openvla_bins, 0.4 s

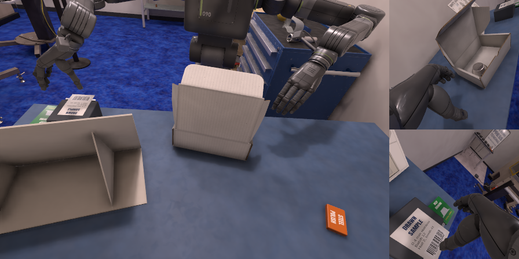R -431 -142 650, -9 72 69, -99 3 -16, 91, tips 15 -6 124, 21 100 126, 4 100 125, -13 99 122, -27 97 106. L 283 -88 647, -27 70 66, 64 -38 67, 83, tips 15 3 124, 21 -96 125, 4 -96 125, -13 -96 122, -28 -98 106. Base. Camera 503, 8 -72 -69

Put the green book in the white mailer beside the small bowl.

70 150 133 125 154 153 240 128 128 128 128 128 128 128 128 128 128 128 128 128 128 128 128 128 128 128 128 128 223 128 128 128 128 128 128 128 128 128 128 128 128 128 128 128 128 128 128
